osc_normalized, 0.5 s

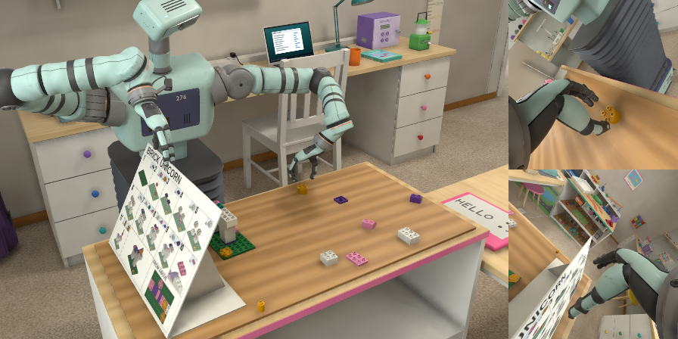R 515 -152 332, 3 0 -100, 100 0 3, 81, tips 13 -10 103, 18 89 104, 3 89 105. L 354 330 66, -1 -2 -100, 33 94 -2, 41, tips 13 -13 104, 20 -66 106, 5 -66 105. Base. Camera 1528 -441 797, -80 41 -45, 47 88 -4

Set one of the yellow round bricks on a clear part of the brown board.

[0.000, 0.000, 0.000, 0.000, 0.000, 0.000, -1.00, 0.000, 0.000, 0.000, 0.000, 0.000, 0.000, 0.000, 0.000, 0.000, -0.030, -0.017, -0.205, -0.019, 0.009, -0.002, -0.02, 0.000, 0.000, 0.000, 0.000, 0.000, 0.000, 0.000, 0.000, 0.000, 0.000, 0.000, 0.000]
